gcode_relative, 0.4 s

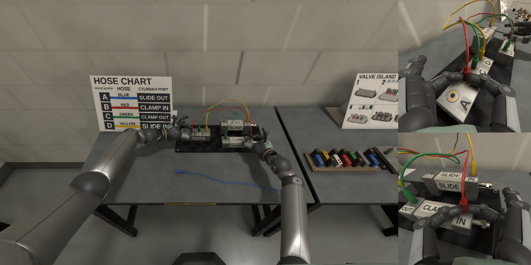R 673 -275 63, 92 24 -32, 25 -97 0, 6, tips 0 -13 129, 23 77 145, 0 10 132, -23 78 145. L 731 19 66, 46 -83 -32, -87 -49 1, 6, tips 0 13 129, 23 -77 145, 0 -10 131, -23 -89 140. Base. Camera 136 -3 720, 66 -2 -75, -3 -100 0

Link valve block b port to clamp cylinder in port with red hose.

T1 G91 G1 X0.0 Y0.0 Z0.0 A0.0 B0.0 C0.0 S0.0
T2 G91 G1 X0.0 Y0.0 Z0.0 A0.0 B0.0 C0.0 S0.0
